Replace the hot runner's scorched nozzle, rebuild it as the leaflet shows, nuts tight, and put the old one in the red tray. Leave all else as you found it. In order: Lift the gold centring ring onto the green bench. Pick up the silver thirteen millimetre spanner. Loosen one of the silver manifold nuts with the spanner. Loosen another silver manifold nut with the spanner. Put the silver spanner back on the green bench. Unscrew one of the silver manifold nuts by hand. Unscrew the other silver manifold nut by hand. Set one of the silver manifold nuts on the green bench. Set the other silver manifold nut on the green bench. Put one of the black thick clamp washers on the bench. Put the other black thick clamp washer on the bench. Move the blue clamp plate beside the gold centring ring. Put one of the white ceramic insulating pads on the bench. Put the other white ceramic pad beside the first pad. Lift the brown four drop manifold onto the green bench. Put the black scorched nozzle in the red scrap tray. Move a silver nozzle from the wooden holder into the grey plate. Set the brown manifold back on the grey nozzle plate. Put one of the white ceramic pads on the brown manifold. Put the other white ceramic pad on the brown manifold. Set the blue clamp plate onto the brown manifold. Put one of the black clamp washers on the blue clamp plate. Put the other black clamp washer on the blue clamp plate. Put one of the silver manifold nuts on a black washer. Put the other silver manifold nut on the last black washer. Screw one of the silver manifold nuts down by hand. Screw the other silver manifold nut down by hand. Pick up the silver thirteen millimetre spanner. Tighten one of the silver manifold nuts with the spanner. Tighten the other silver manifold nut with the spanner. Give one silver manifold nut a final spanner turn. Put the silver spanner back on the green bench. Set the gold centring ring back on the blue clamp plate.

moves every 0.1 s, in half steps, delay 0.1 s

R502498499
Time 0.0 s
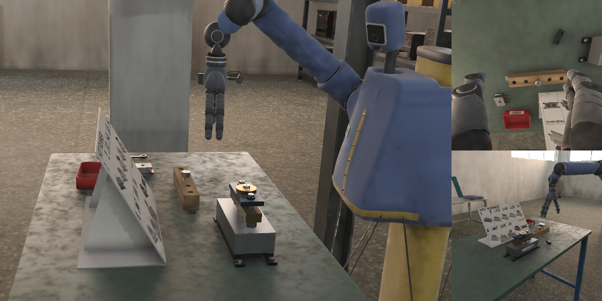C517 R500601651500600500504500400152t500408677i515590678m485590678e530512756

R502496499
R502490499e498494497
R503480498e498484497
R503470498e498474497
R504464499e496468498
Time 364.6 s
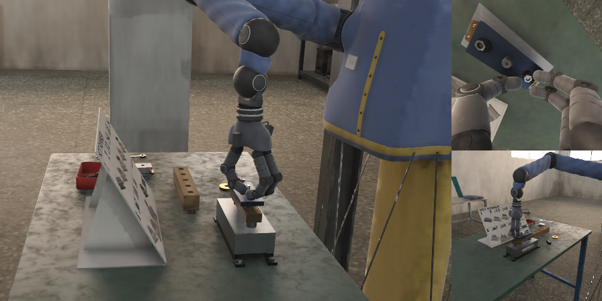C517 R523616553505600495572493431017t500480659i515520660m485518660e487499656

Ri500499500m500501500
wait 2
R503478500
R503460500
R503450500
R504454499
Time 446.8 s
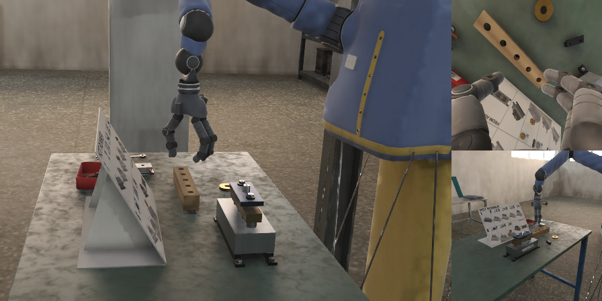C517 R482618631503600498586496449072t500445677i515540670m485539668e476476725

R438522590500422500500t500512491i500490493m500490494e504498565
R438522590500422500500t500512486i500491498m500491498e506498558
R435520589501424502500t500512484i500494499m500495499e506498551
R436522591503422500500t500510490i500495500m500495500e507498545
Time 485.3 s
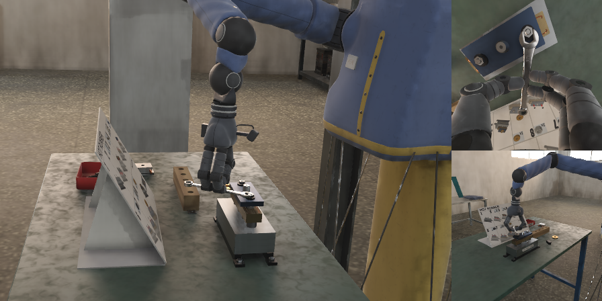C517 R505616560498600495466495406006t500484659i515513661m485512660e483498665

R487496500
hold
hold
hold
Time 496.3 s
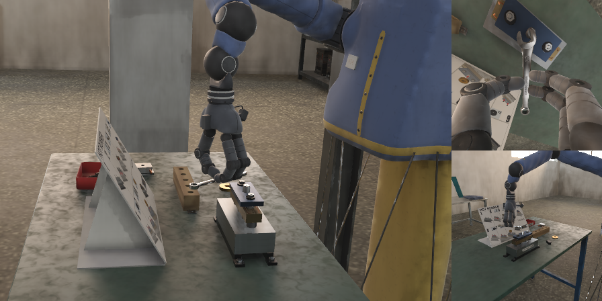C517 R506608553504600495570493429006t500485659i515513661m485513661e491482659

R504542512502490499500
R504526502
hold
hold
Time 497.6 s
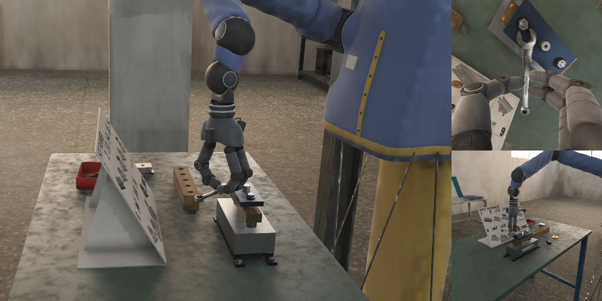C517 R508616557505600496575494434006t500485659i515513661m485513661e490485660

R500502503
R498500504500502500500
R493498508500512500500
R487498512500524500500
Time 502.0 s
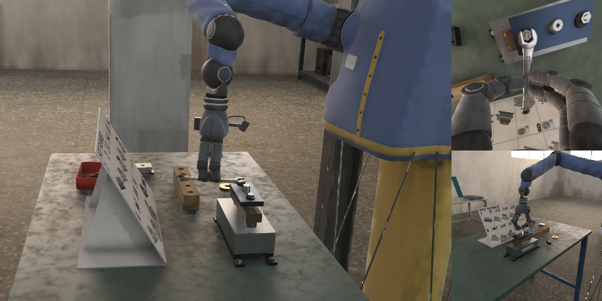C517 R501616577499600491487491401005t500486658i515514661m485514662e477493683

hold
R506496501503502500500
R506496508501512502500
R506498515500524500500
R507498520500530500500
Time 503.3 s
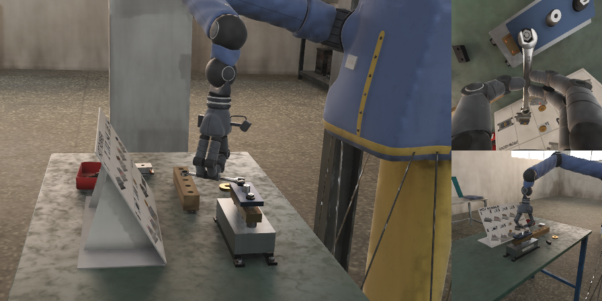C517 R502617582497600493461492408005t500486659i515514661m485514662e475496686

R512496516500528500500e496506508
R510496510500518500500
hold
hold
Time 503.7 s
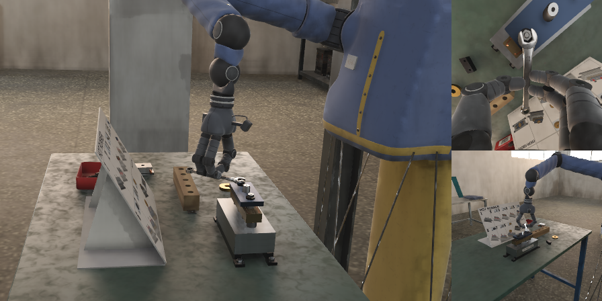C517 R504617585496600493447492416005t500486659i515514661m485514662e475496688

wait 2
R502496496501496502500t500508495i500488492m500493496
R501496494501492502500t500506496i500489493m500494497
Rt500505497i500490494m500495498
R503498498t500504498i500491494m500496498
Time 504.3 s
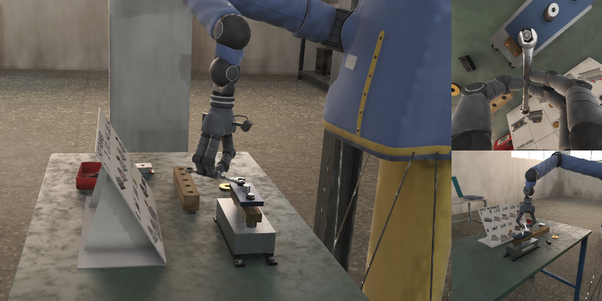C517 R503616584496600493449492414005t500486658i515513661m485514662e475495687

R503498498
R503498498500498500500t500504498m500497499
Rt500503498i500492495
R502498499500500500500m500498499
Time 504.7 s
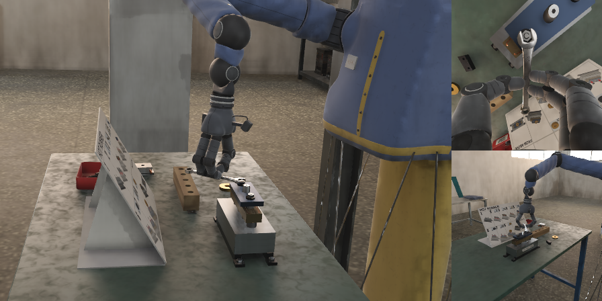C517 R503616584496600493450492414005t500485659i515513661m485513662e475496687

hold
Ri500493496
R503496500
hold
hold
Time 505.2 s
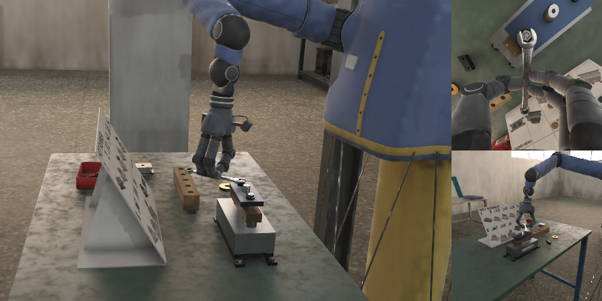C517 R503616584496600493450492414006t500485659i515513661m485513662e475496687

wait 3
R494498502
R482496503
R476496505
R479496506
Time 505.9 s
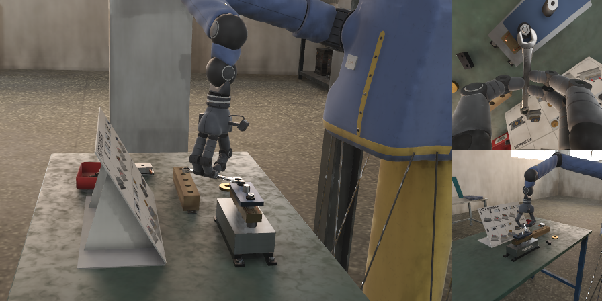C517 R500616585496600493450492414006t500485659i515513661m485513662e475496688

R490498503
hold
hold
hold
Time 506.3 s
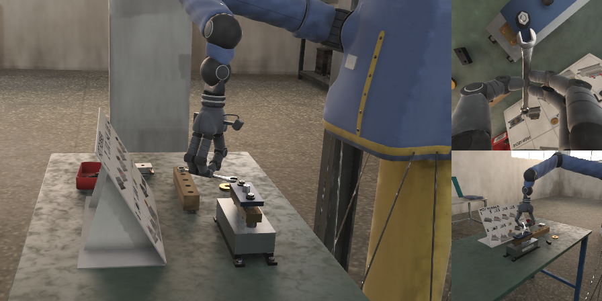C517 R498616585496600493450492414006t500485659i515513661m485513662e474496690

R502486499
R502474499500498500500
R503456488500486500500e507472500
R505448476500472500500e512464493
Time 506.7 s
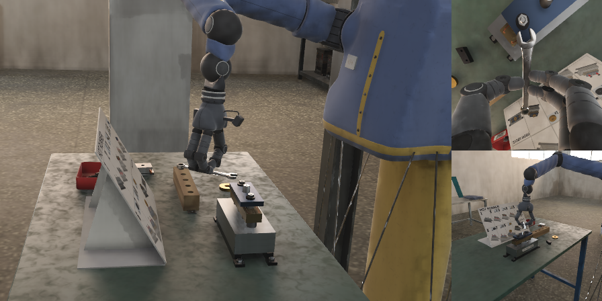C517 R498613585496600493451492413006t500485659i515513661m485513662e474495690

R503454460498452501500e516468481
R503472448498436501500e515480471
R501498442498428501500e514494462
R501516442497432500500e511508459
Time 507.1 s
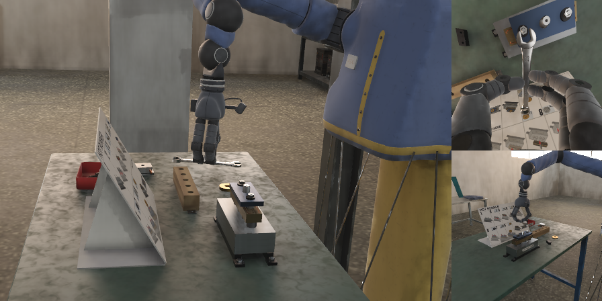C517 R498606576499600491487491401006t500485659i515512661m485513662e478488686

R502532456497452500500e506518465
R502540476498476501500
R503534490498492501500
R504522499
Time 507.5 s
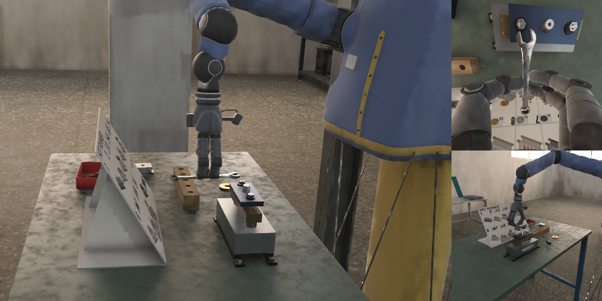C517 R498612569502600490516490402006t500485659i515512661m485513662e480490679

R503510500
R503502500498500501500
hold
hold
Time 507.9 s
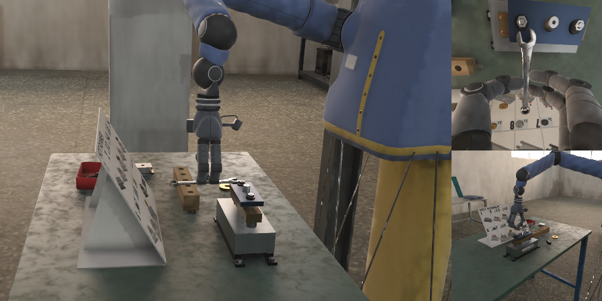C517 R498615569502599489517489402006t500485659i515512661m485513662e479492678

hold
R506498498
R506498498503498500500
R507500500
R508500501
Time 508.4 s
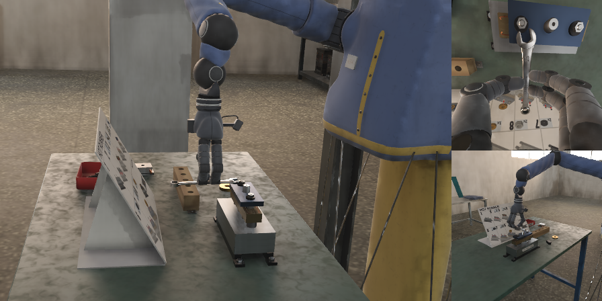C517 R498616568502600490518490402006t500485659i515512661m485513662e479492678

R507502502
R506502501
R506500498
R508498494500498500500
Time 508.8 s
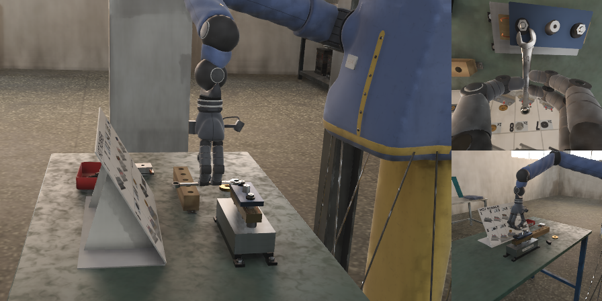C517 R499616569502600490518490402006t500485659i515512661m485513662e479492677

R509498488500488500500
R511498482500476500500
R514498479500470500500e512492479
R514496479500470500500
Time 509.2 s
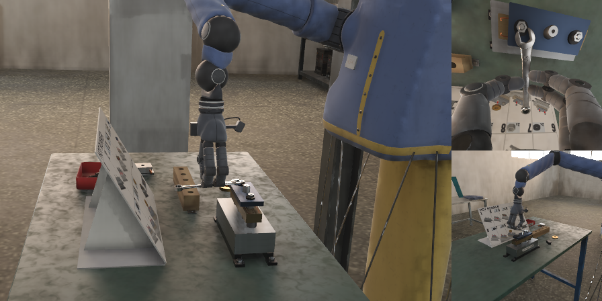C517 R501617566503600491529490405006t500484659i515512660m485513662e480492675

R514496482500470500500
R514498485500472500500
R512498493500484500500
R508498501500494500500
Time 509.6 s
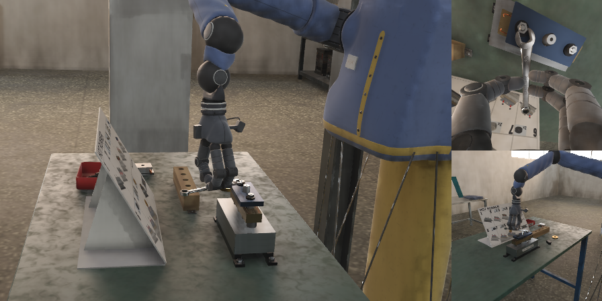C517 R503616563505600492548490413006t500484659i515512660m485513662e482490671

R506498505
hold
hold
hold
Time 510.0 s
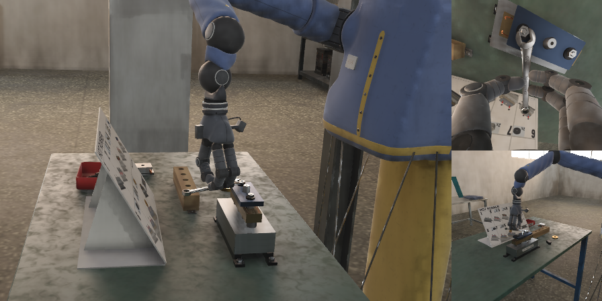C517 R504616564505599492549490413006t500484659i515512660m485513662e482490671

R505498504500502500500t500508496i500493496m500497499
R510498510t500512493i500490494m500494497
R509498508501502502500t500513492i500489493m500492496
R505498504501504502500
R499498506500516500500
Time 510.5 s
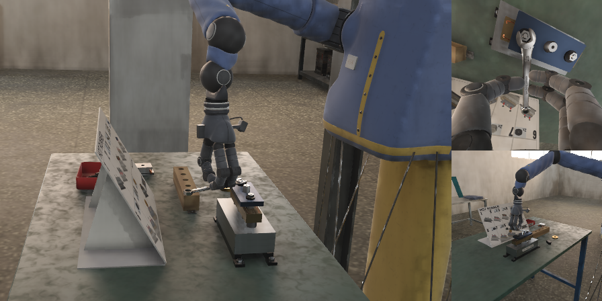C517 R505617565505599491548490413005t500485659i515513661m485513662e482490672

R492498513500526500500t500512493
R494496512500522500500e492506513
hold
hold
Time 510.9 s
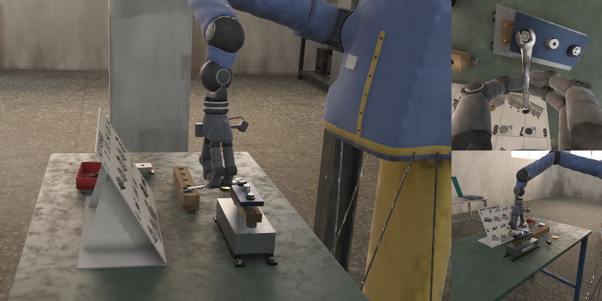C517 R504617567504600491536490407005t500485659i515513661m485513662e481491675

hold
hold
R499498506500514500500
R495498514500526500500
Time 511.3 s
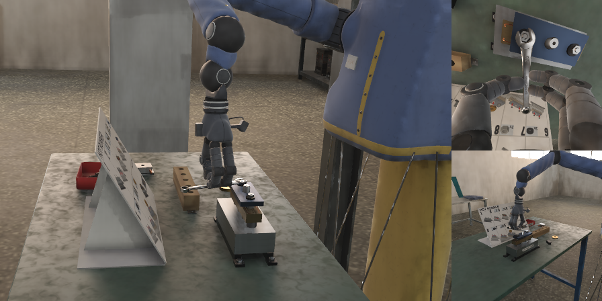C517 R504617567504600491535490407005t500485659i515513661m485513662e481491675

R494498519500530500500
R496496518500528500500
R498496511501520502500
hold
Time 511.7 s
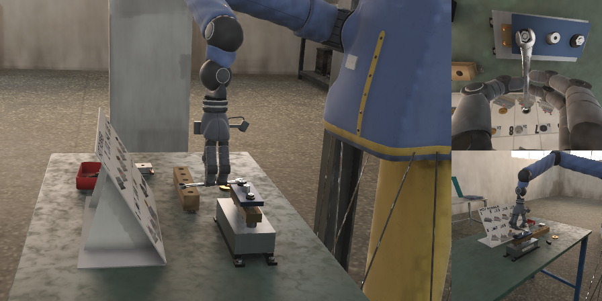C517 R502617570502599490520490402005t500485659i515513661m485514662e479493679

hold
hold
R500498507500512500500e498502504
R499498516500524500500
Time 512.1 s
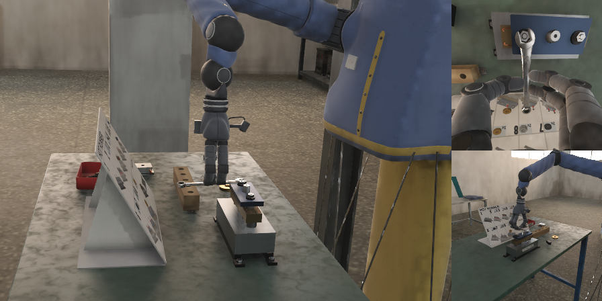C517 R502617571501600490514490401005t500485659i515513661m485514662e479493679

R497496520500530500500
R499498518502530499500
R501498512502520499500
Ri500489493m500490494
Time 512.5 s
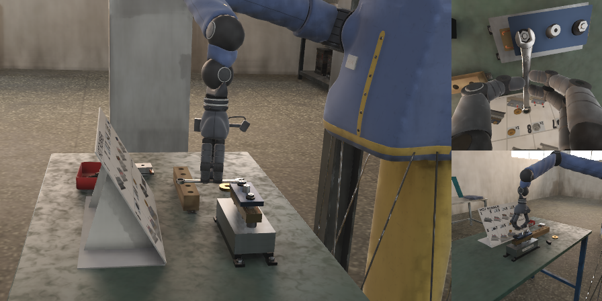C517 R502616574500600490496490401005t500485659i515513661m485514662e477494682

hold
hold
R502496509500514500500
R502498516500526500500
